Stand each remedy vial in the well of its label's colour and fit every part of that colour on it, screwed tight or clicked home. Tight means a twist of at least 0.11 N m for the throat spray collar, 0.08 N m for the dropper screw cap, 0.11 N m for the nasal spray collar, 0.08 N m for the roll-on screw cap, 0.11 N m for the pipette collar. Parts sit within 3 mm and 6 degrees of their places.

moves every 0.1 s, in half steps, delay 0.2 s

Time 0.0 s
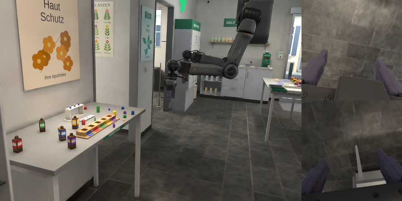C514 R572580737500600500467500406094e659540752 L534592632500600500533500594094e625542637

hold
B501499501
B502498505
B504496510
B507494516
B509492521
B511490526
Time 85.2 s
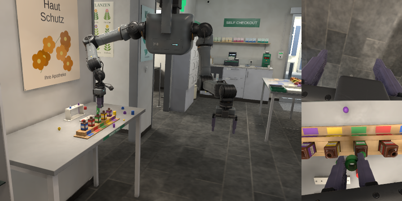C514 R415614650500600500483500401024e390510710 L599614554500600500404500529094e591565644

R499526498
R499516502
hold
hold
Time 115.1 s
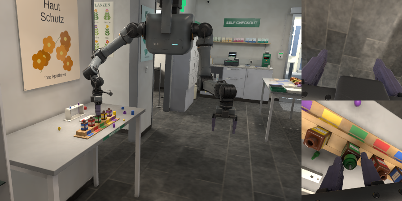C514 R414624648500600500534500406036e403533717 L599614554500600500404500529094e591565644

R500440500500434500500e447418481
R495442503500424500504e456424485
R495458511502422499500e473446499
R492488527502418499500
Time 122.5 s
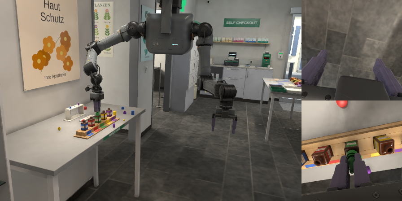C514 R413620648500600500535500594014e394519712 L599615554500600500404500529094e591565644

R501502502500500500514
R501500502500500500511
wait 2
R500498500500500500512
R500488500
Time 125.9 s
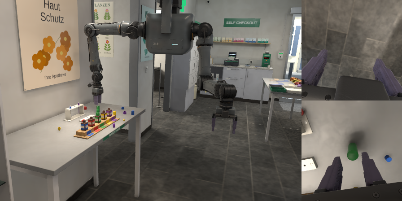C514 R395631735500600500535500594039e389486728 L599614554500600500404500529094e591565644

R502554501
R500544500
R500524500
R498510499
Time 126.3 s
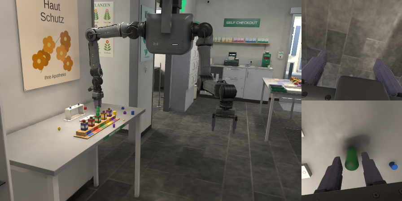C514 R396641735501600500535500594039e391495731 L599614554500600500404500529094e591565644

hold
R500500500
R500498500500500500460
hold
R500500500
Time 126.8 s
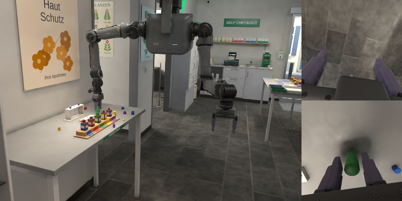C514 R396642735500600500535500594039e391496731 L599614554500600500404500529094e591565644

hold
hold
hold
hold
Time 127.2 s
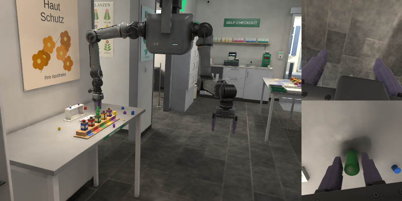C514 R396642735500600500535500594031e391496731 L599614554500600500404500529094e591565644

hold
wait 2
R502490494
R503480484
R507468460
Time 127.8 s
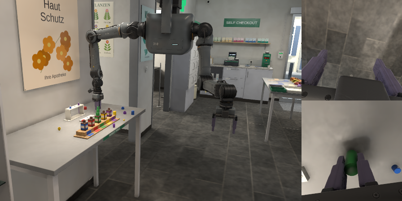C514 R396642735500600500535500594024e391496731 L599614554500600500404500529094e591565644

R512460437
R515458419
R518456407
R521456404
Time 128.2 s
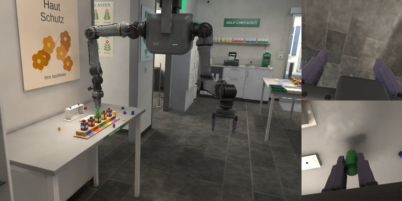C514 R398634724500600500535500594024e389490729 L599614554500600500404500529094e591565644

R519456404
R519456406
R519456404
R519456404
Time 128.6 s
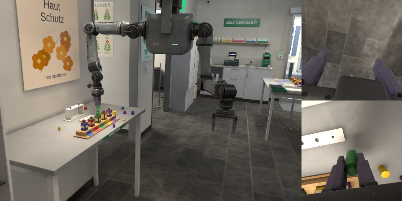C514 R402624703500600500535500594024e388483726 L599614554500600500404500529094e591565644

R519456404
R519456404
R521454404
R521456404
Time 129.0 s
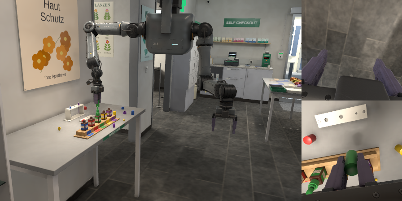C514 R406614682500600500535500594024e388484725 L599615554500600500404500529094e591565644

R519458406
R518462409
R516470417
R514492437
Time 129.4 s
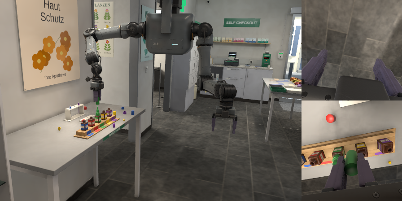C514 R411604661500600500535500594024e388496722 L599614554500600500404500529094e591565644

R510516459
R506536481
R501546496
R499540502
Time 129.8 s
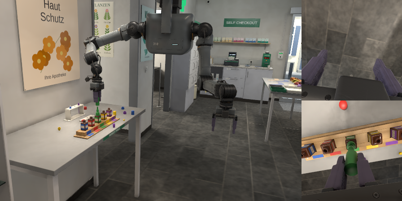C514 R413605648500600500535500594024e391513713 L599614554500600500404500529094e591565644

R500530500
R500516500
hold
hold
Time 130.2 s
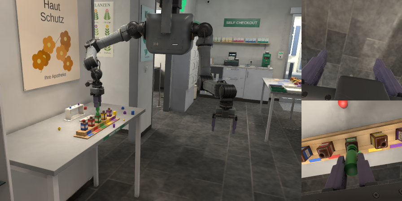C514 R413612648500600500535500594024e393516713 L599614554500600500404500529094e591565644

hold
R500500500
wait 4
R500502500
R500506500
R500510500
R500512500
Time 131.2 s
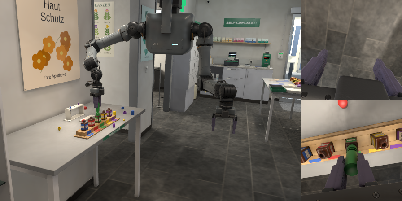C514 R413613648500600500535500594024e393516713 L599614554500600500404500529094e591565644

R500514500
R500518500
R500518500
R500514500
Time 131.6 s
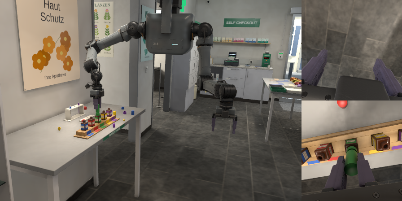C514 R413615648500600500535500594024e393517713 L599614554500600500404500529094e591565644

hold
hold
R502506501
R502502501499502502514
R500502500500502500511
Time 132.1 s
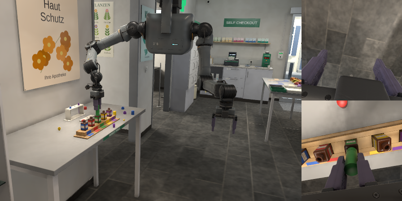C514 R413617648500600500535500594024e394518713 L599615554500600500404500529094e591565644

R500502500500500500500
hold
hold
hold
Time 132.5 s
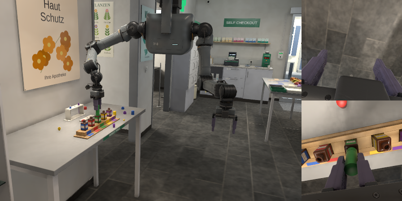C514 R413617648500600500536500593027e394518713 L599615554500600500404500529094e591565644

hold
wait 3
Re491484493
Re485472485
Re486470483
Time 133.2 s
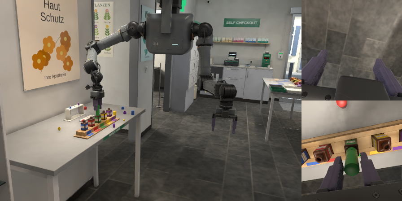C514 R413617648500600500536500593035e394518713 L599614554500600500404500529094e591565644

Re489474487
Re489474487
Re490476485
Re492478485
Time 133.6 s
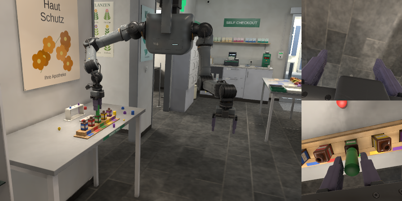C514 R413617648500600500536500593035e391513709 L599614554500600500404500529094e591565644

Re492476485
hold
Re495484488
Re494478486
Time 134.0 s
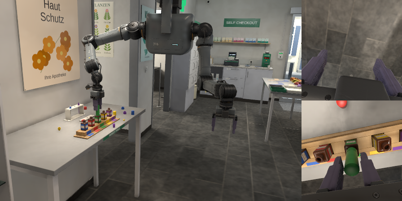C514 R413617648500600500536500593035e389507706 L599614554500600500404500529094e591565644

Re494478484
Re494478484
Re495478482
Re496480484
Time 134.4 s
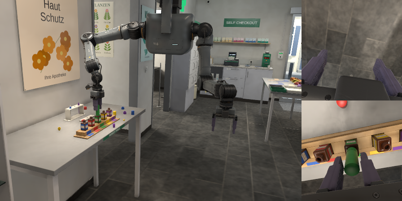C514 R413617648500600500536500593035e388502702 L599615554500600500404500529094e591565644

hold
R500500500e499494496
Re499496496
hold
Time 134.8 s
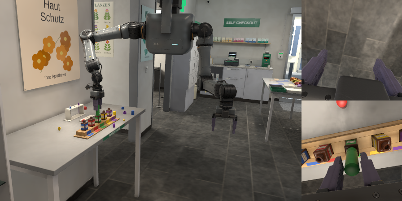C514 R413617648500600500536500593035e387500699 L599614554500600500404500529094e591565644

hold
hold
R500488500
R500474500500500500503
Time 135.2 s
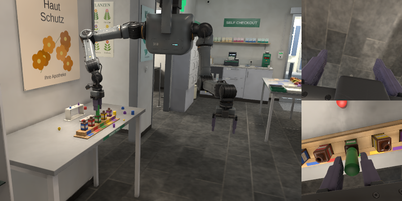C514 R413617648500600500536500593035e387499699 L599614554500600500404500529094e591565644

R495460503
R487452509
R467464522500500500495
R441482537
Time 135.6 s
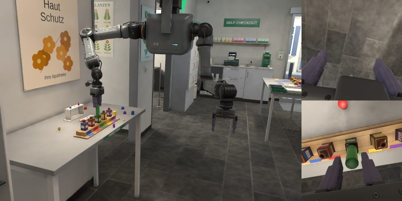C514 R413610649500600500536500593038e387497702 L599614554500600500404500529094e591565644

R421500550
R413510556500500500505
R410514559
R409512557
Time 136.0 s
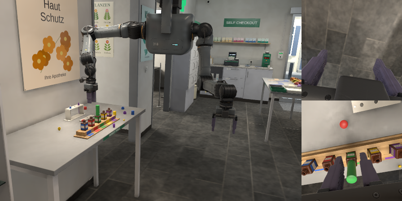C514 R396607659500600500536500593033e387491716 L599614554500600500404500529094e591565644

R408512559
R409512557
R411514557
R411514556
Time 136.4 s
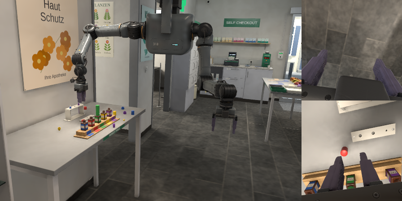C514 R379610670500600500536500593033e388489722 L599614554500600500404500529094e591565644

R418516553
R431518545
R454518528
R477518516
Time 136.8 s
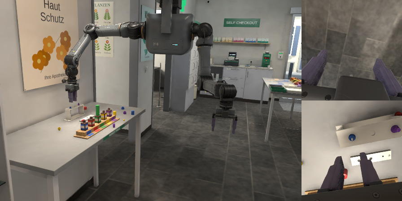C514 R358614683500600500536500593033e388489724 L599615554500600500404500529094e591565644

R490512505
hold
hold
hold
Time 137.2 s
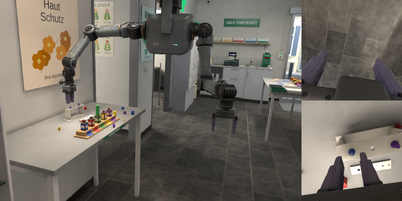C514 R355616685500600500536500593033e388490723 L599614554500600500404500529094e591565644

R500510500
R500522500
R502534501
R502540501
R499532502
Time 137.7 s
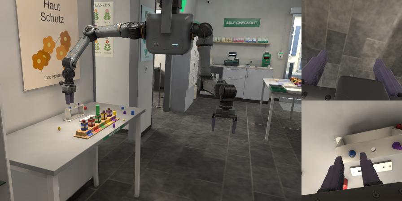C514 R355619686500600500536500593033e388491721 L599615554500600500404500529094e591565644

R498518499e499504483
R499508498
hold
hold
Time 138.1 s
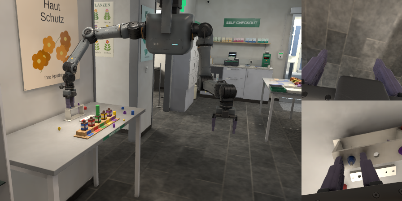C514 R355626685500600500536500593033e387495716 L599614554500600500404500529094e591565644

R499500502500500500467
hold
hold
hold
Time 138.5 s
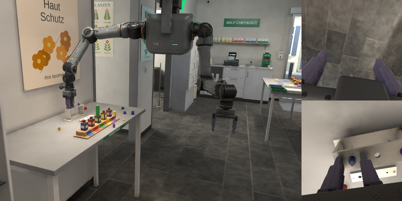C514 R355626686500600500536500593033e387495716 L599614554500600500404500529094e591565644

hold
hold
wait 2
R502490501
R502476501
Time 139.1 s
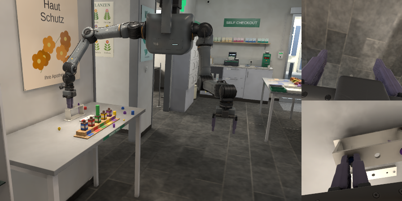C514 R355626686500600500536500593010e387495716 L599614554500600500404500529094e591565644

R500458500
R500444500
R500426500
R501416498
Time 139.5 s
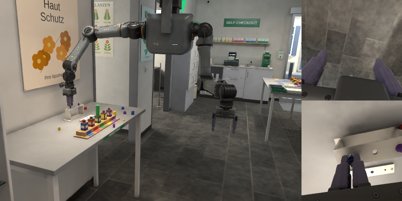C514 R355621686500600500536500593010e387492720 L599614554500600500404500529094e591565644

R502424494
R509442484
R524460459
R539476436
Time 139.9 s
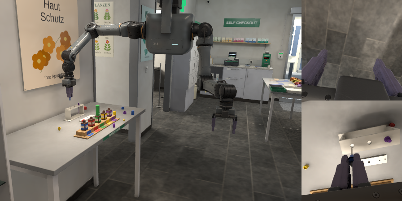C514 R355604685499600500536500593010e390485730 L599615554500600500404500529094e591565644

R550488421
R553496416
R553498411
R552496413
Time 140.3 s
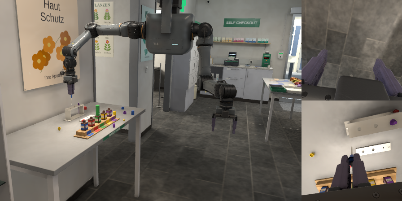C514 R364597670500600500536500593010e388486725 L599614554500600500404500529094e591565644

R554496414
R554498414
R555496412
R552496413e499512425
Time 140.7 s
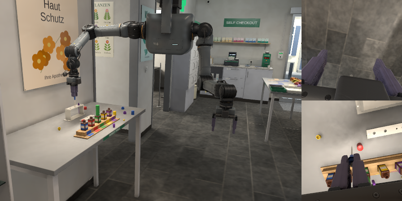C514 R374597653500600500536500593010e387489715 L599614554500600500404500529094e591565644

R552496413e502508420
R552496413
R554498414
R552502415
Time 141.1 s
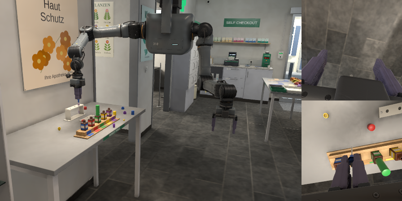C514 R388596631500600500536500593010e387493694 L599614554500600500404500529094e591565644

R544512427
R534522445
R519526470
R505522489
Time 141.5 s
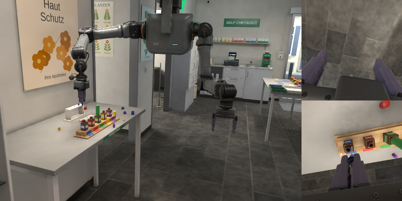C514 R397597616500600500536500593010e390496681 L599614554500600500404500529094e591565644

R500512500
R500504500
hold
R500500500
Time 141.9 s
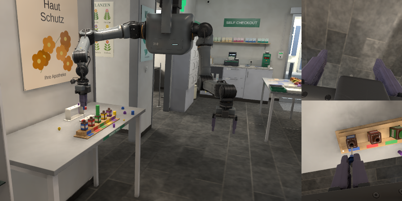C514 R400601612500600500536500593010e392499677 L599615554500600500404500529094e591565644

hold
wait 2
R499500502
hold
hold
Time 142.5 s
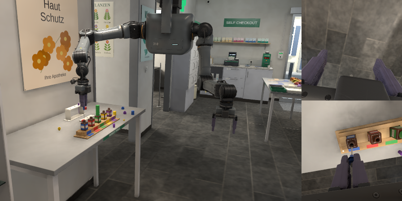C514 R400601612500600500536500593010e392499677 L599614554500600500404500529094e591565644

hold
R500502500
R500504500
R498512501
R498524501
R500536500
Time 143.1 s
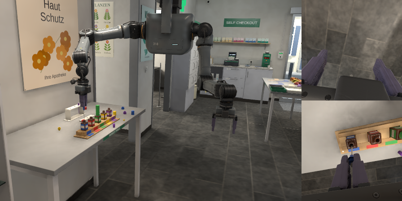C514 R400602612500600500536500593010e392499677 L599614554500600500404500529094e591565644

R501544498
R500550500e509514484
R500550500e510518486
R500546500e511524491
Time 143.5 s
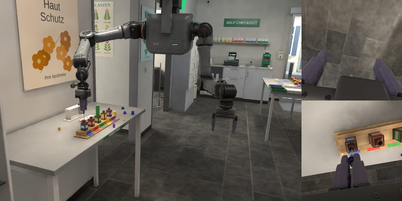C514 R399609612500600500536500593010e393502675 L599614554500600500404500529094e591565644

R499544502e512522489
R500534500
R500520500
R500508500
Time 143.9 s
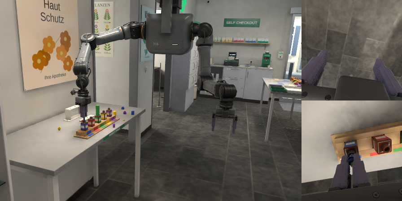C514 R399620612500600500536500593010e396507672 L599614554500600500404500529094e591565644

hold
hold
R500502500
R500504500
R500504500
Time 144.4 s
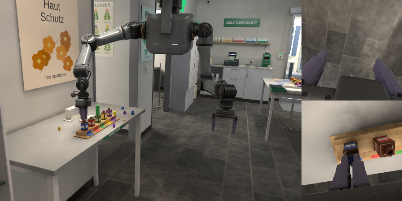C514 R399622612500600500536500593010e396508671 L599614554500600500404500529094e591565644

R500502500500500500515
R500502500500500500514
hold
hold
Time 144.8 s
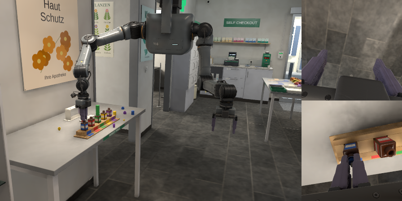C514 R399623612500600500536500593010e397509671 L599614554500600500404500529094e591565644

hold
hold
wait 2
R500488500500500500516
R501474502
